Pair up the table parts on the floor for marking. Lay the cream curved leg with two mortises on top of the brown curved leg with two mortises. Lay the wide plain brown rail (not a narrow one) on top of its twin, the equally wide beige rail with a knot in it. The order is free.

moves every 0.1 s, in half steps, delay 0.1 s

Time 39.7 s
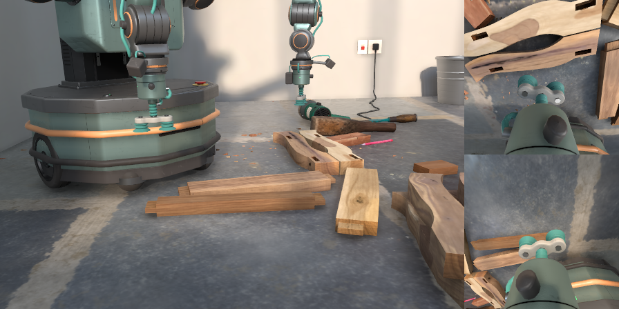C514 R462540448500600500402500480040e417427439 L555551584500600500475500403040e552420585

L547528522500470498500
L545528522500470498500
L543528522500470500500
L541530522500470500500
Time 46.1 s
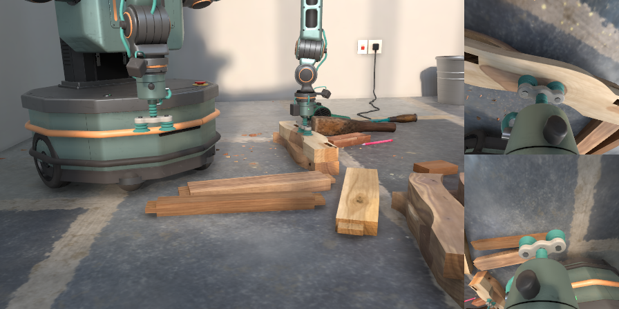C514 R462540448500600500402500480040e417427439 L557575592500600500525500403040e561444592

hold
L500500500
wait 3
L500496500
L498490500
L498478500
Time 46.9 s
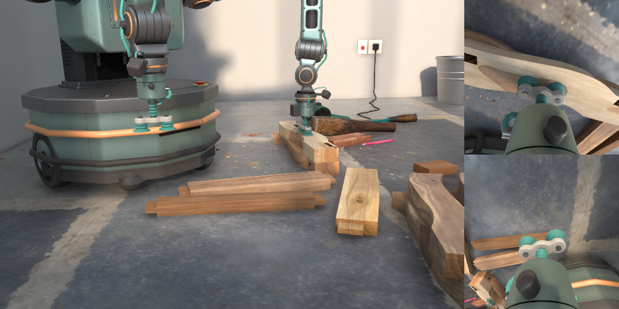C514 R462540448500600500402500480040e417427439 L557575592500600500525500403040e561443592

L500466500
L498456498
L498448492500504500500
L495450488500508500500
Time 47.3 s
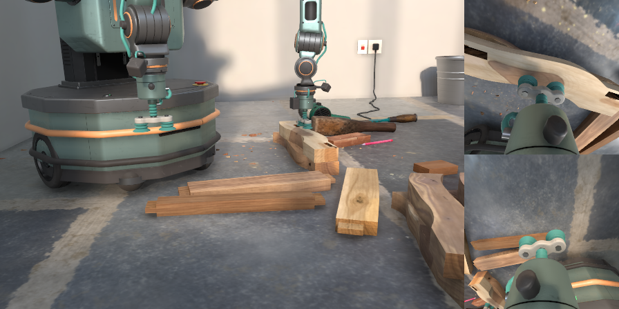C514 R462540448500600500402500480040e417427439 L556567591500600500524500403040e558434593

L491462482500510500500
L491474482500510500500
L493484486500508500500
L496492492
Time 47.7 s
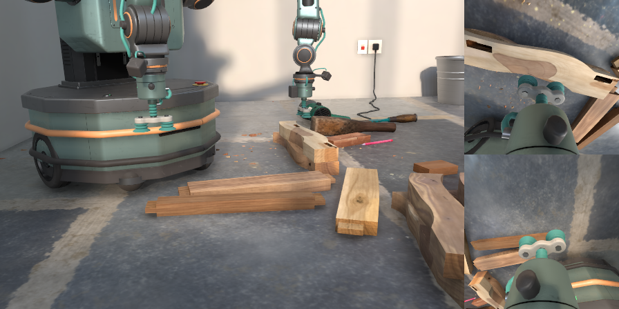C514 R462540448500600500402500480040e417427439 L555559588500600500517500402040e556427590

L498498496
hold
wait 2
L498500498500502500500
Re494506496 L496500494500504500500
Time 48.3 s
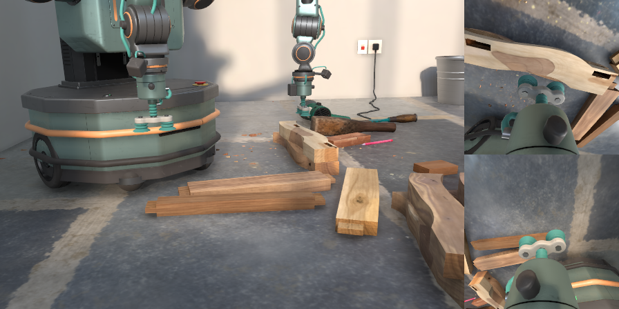C514 R462540448500600500402500480040e417427439 L554558587500600500516500401040e556427590

L495502488500506500500
L493502484500510500500
R500500500 L491502478500514500500
L489500471500516500500
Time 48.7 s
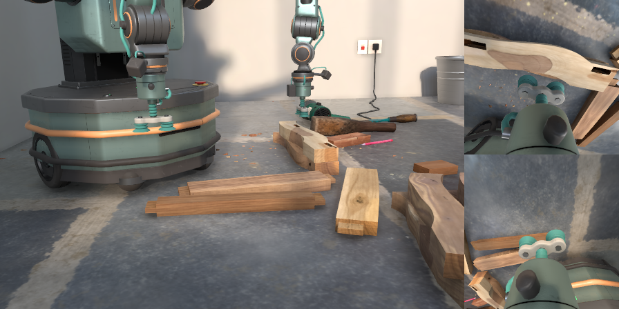C514 R462540448500600500402500480040e416428439 L553559584500600500510500400040e555427586

L486500467500518500500
L484502463500520500500
L482504457500524500500
L480504453500528500500
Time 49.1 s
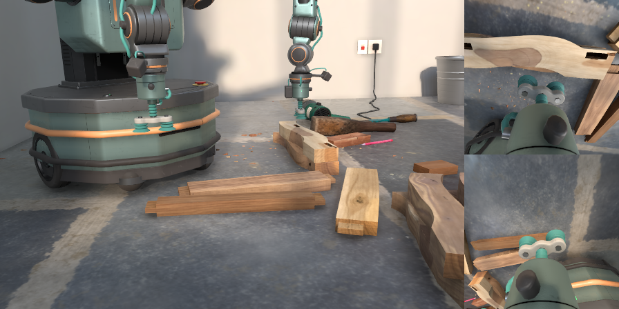C514 R462540448500600500402500480040e416428439 L550559576500600500495500400040e553428578

L478502449500528500500
L476504449500530500500
L476506449500530500500
L478506449500530500500
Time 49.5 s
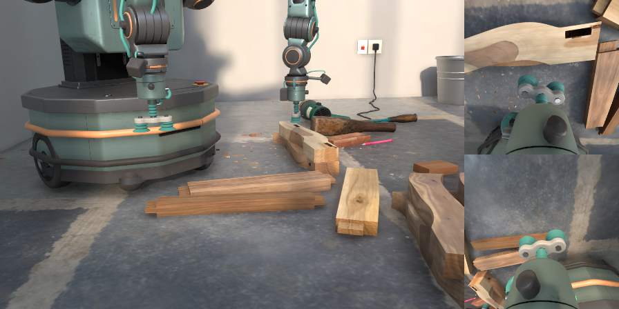C514 R462540448500600500402500480040e416428439 L545560565500600500473501404040e548429566

L478504449500528500500
L476504451500528502500
L474502451500530502500
L476500451498530500500
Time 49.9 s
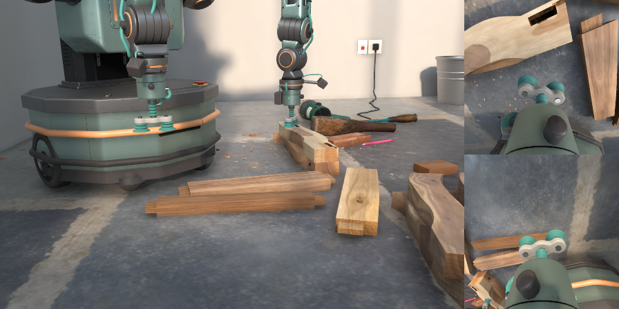C514 R462540448500600500402500480040e416428439 L540561554500600501452501412040e543430556

L476502447498530500500
L474506447500530500500
L474504449500530500500
L474502449500530500500
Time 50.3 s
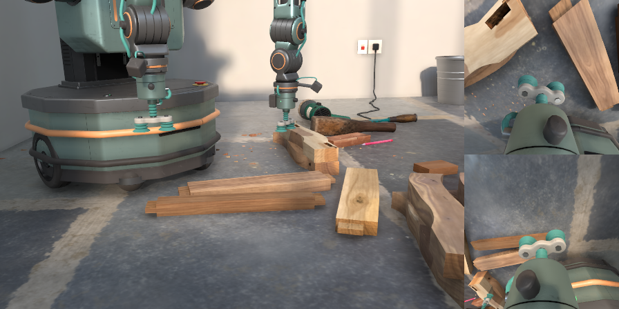C514 R462540448500600500402500480040e416428439 L534562542500600500433500426040e536431547

L476502449500530500500
L476504449500530500500
L476504447500530500500
L476504449500528500500
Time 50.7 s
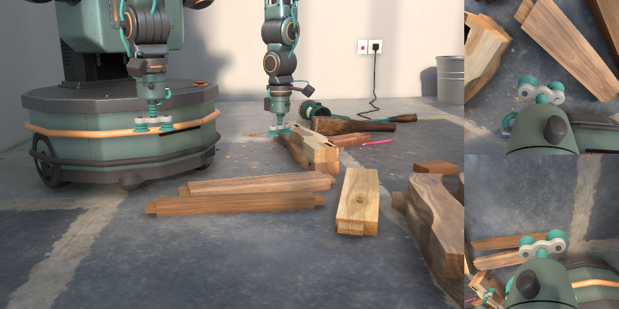C514 R462540448500600500402500480040e416428439 L529563531500600501417501444040e529432539

L476504449498528500500
L476506449498530500500
L476510447500530500500
L478516449500528500500
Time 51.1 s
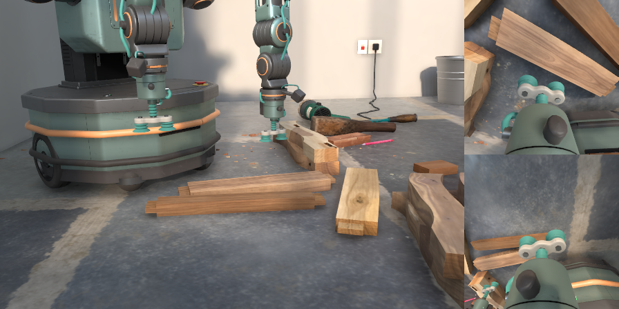C514 R462540448500600500402500480040e416428439 L524564519500600500407500464040e521435533

L482536459500524500500e487540479
L487556469500518500500e507558488
L491564482500510500500e512566493
L496560494498504500500
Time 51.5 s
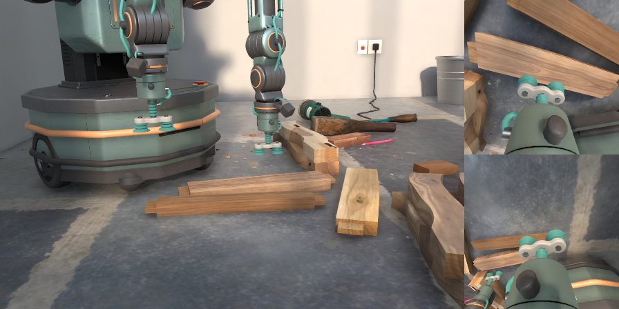C514 R462540448500600500402500480040e416428439 L520573511500600501402500479040e521446529

L498552500
L500544500500500500460
L500536498
L500528498
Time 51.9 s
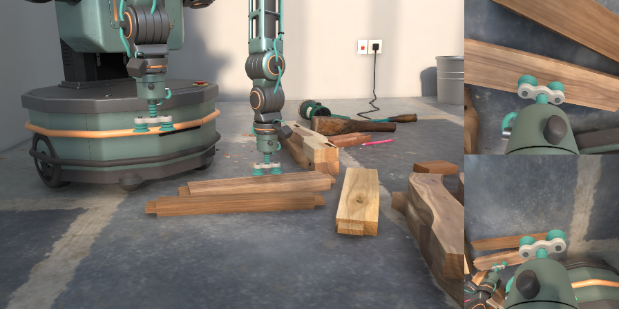C514 R462540448500600500402500480040e416428439 L520585510500600501402500480040e521456529

L500520500
L500512500
hold
hold
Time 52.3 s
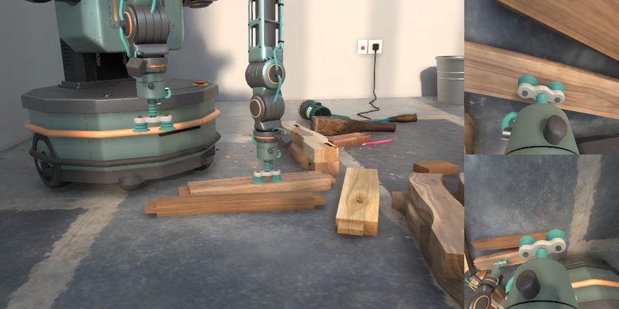C514 R462540448500600500402500480040e416428439 L520587510500600500402500480000e521459529

hold
hold
hold
L500502500
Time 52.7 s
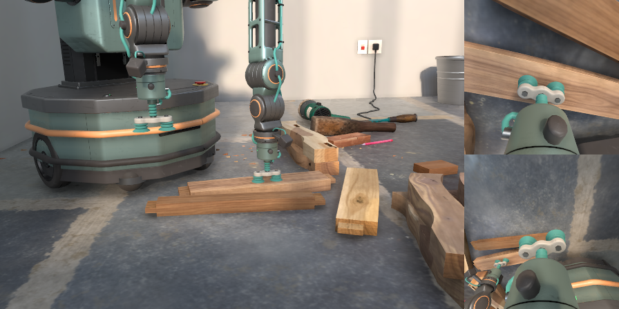C514 R462540448500600500402500480040e416428439 L520588510500600500402500480000e521459529

L500496502
L500482500
L500468500
L500454498
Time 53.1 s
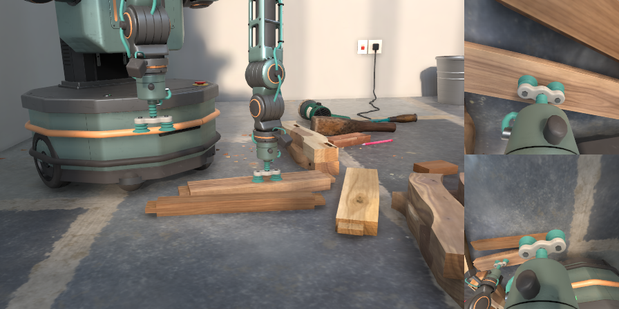C514 R462540448500600500402500480040e416428439 L520586510500600501402500480000e521455528

L500444500
L500434500
L500430500
L506428496500496500500
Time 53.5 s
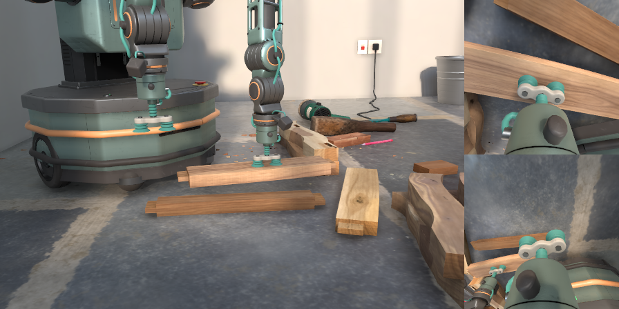C514 R462540448500600500402500480040e416428439 L520573510500600500402500480000e520443530

L516430493500490500500
L535448488500482500500
L549466482500474502500
L553482482500472502500
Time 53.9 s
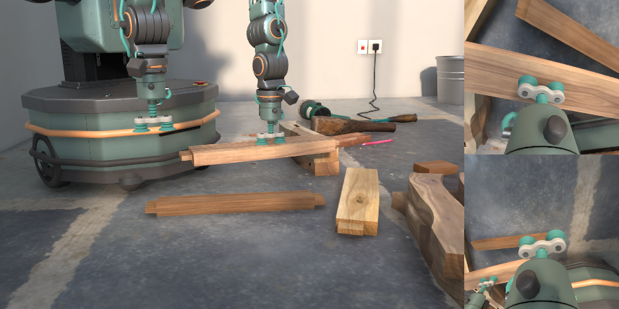C514 R462540448500600500402500480040e416428439 L525561508501600500405501470000e523434534

L553490484500472500500
L555496485500472500500
L555498483498472500500
L551496484498472500500
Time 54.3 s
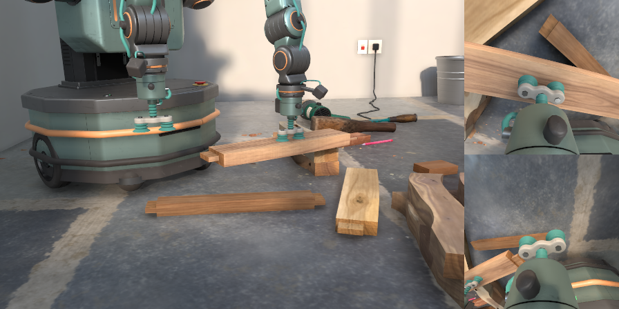C514 R462540448500600500402500480040e416428439 L537560505500600501414500449000e528436537

L551496484500472500500
L553496482500472500500
L551496480498472500500
L551496482498472500500
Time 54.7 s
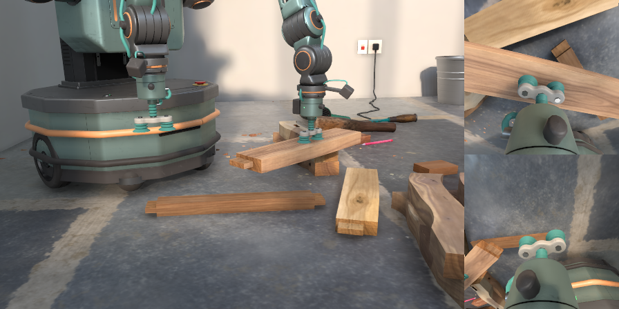C514 R462540448500600500402500480040e416428439 L549560501500600501428500431000e532441540

L553494482500472500500
L553494482498472500500
L553494482498472500500
L553496482500472500500
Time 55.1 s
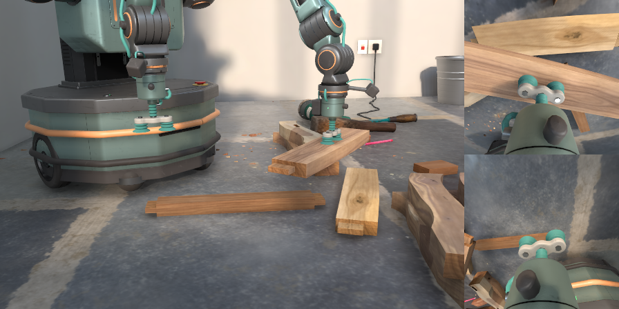C514 R462540448500600500402500480040e416428439 L560559497500600500445500416000e535447541

L553502480498472500500
L551514484498474500500
L545526490498478500500
L528534493498486500500
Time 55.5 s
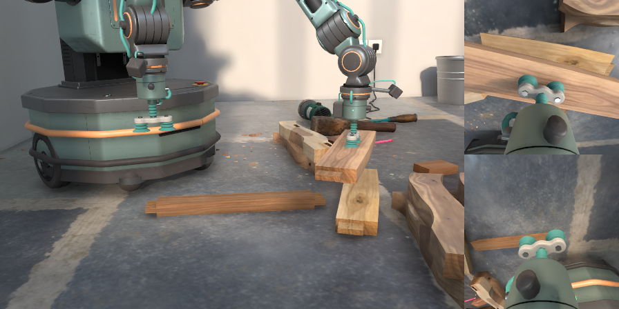C514 R462540448500600500402500480040e416428439 L571562493500600501464500407000e537459541

L512540497
L502536498
L500528500
L500518500
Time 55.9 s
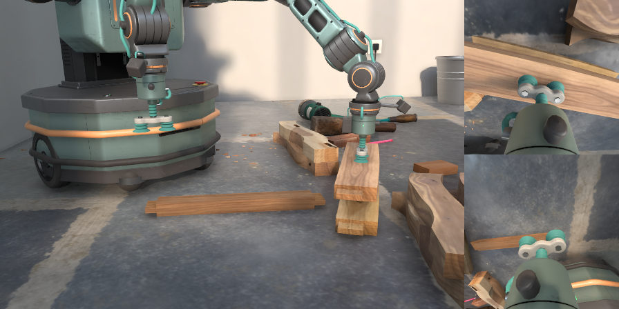C514 R462540448500600500402500480040e416428439 L574571493500600500468500405000e536469541

L500510500
L500502500
L500498500500498500500
hold
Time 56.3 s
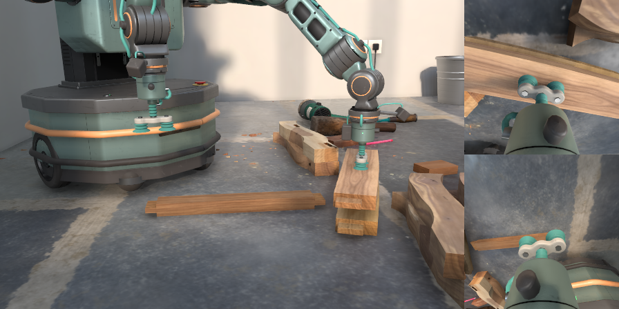C514 R462540448500600500402500480040e416428439 L574574493500600500468500405000e535471541

hold
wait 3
L502494498
hold
hold
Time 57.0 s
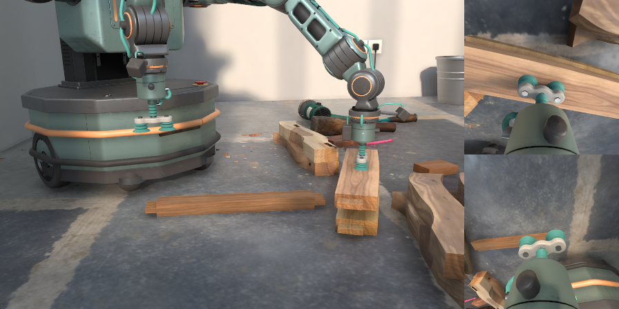C514 R462540448500600500402500480040e416428439 L574574493500600501469501405000e535471540

hold
L500498500
L500502500
L500506500
L500510500
L502514500
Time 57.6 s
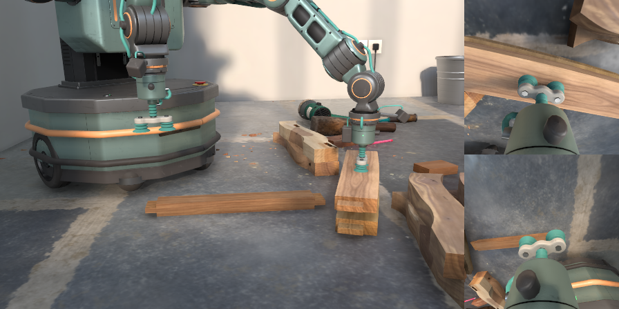C514 R462540448500600500402500480040e416428439 L574576493500600501469501405000e535473540

L502516500
L502514502498500500500
L502510500
L502506500
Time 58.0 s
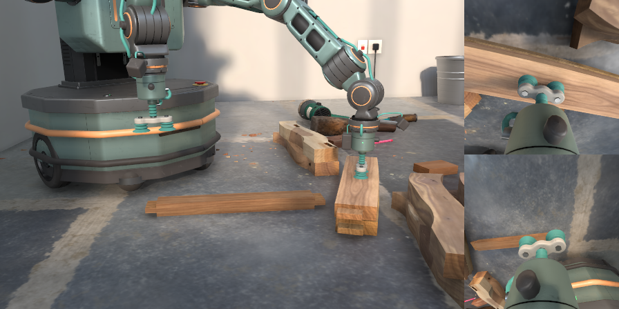C514 R462540448500600500402500480040e416428439 L575579493500600500469500405000e534478541

L500502500
L500502500
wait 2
L500506500502500500530
hold
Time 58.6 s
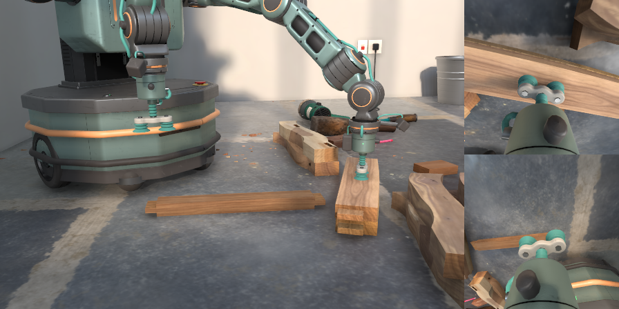C514 R462540448500600500402500480040e416428439 L575580493500600500469500405000e533479541

hold
hold
hold
hold
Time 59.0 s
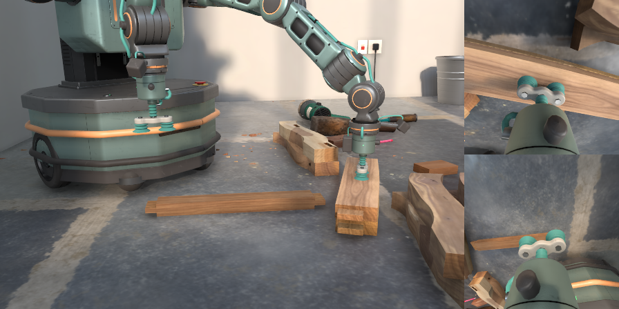C514 R462540448500600500402500480040e416428439 L575580493500600501469500405040e533480541

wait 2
L500500500
hold
L500496500
L500490502
L500478502
L500466500
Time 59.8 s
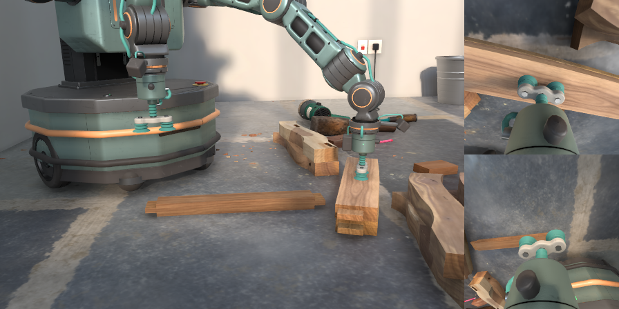C514 R462540448500600500402500480040e416428439 L575579493500600501469501405040e534476541

L500458502
L500448502500500500500
L498438510
L491432528
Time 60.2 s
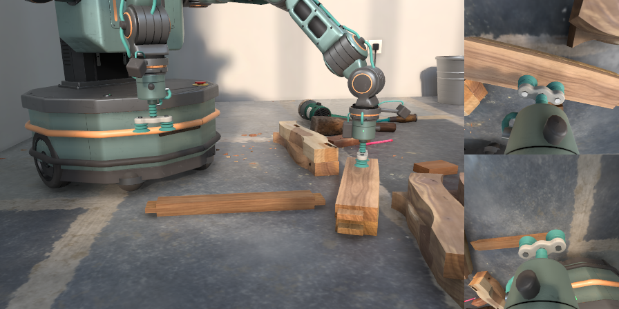C514 R462540448500600500402500480040e416428439 L574569493500600500469500405040e537463541

L486436543
L479446555
L477456567
L479462571
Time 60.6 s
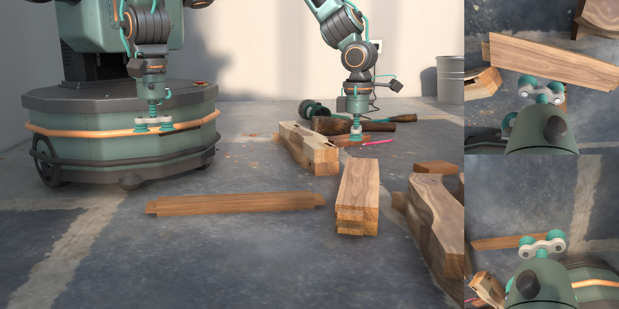C514 R462540448500600500402500480040e416428439 L571556504500600500469500405040e542442549

L481468571
L481468571
L479468571
L477466571e511450555
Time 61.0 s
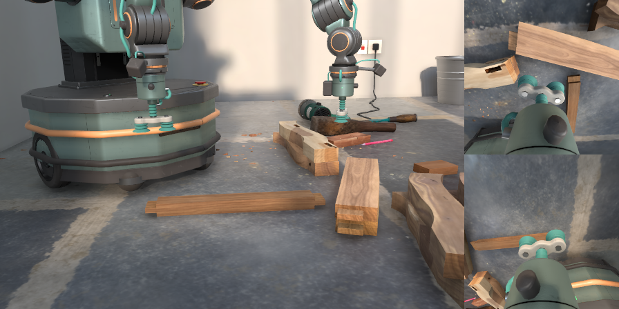C514 R462540448500600500402500480040e416428439 L566548520500600500469500405040e545429560

L479468571
L479466571
L481468565
L483472559
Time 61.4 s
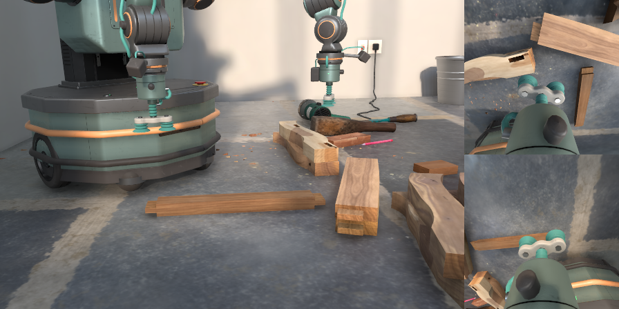C514 R462540448500600500402500480040e416428439 L561541535500600500469500405040e546419572

L486476549
L486480537
L489486528
L493492518
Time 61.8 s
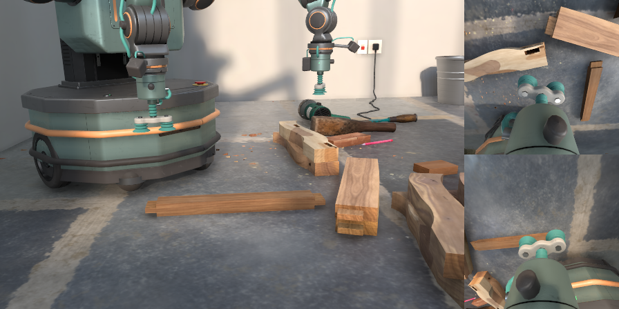C514 R462540448500600500402500480040e416428439 L558536545500600500469500405040e545413579

L496494510
L498498504
L500500502
hold
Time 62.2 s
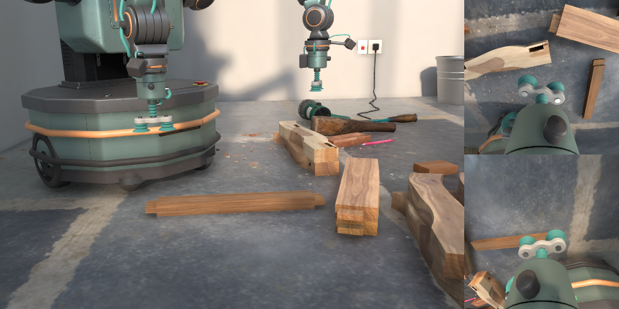C514 R462540448500600500402500480040e416428439 L557535547500600500469500405040e545412580

hold
hold
hold
hold
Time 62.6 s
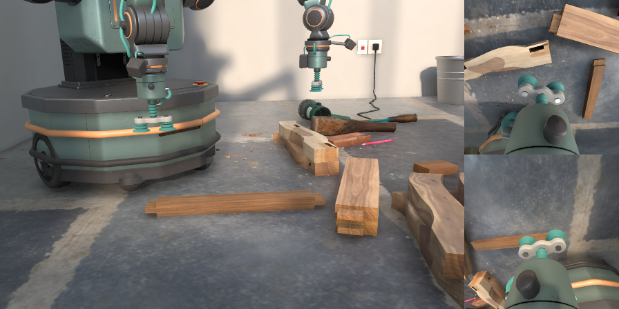C514 R462540448500600500402500480040e416428439 L557535547500600500469500405040e545412580

hold
hold
hold
hold
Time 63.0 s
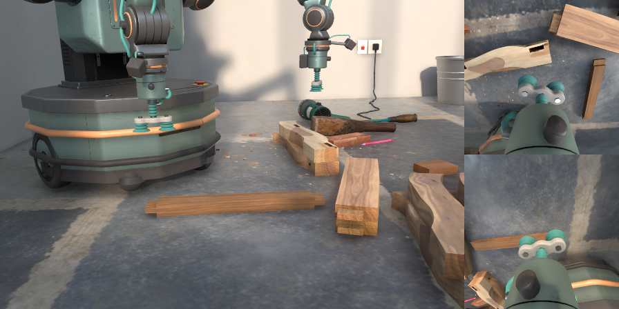C514 R462540448500600500402500480040e416428439 L557535547500600500469500405040e545412580

done
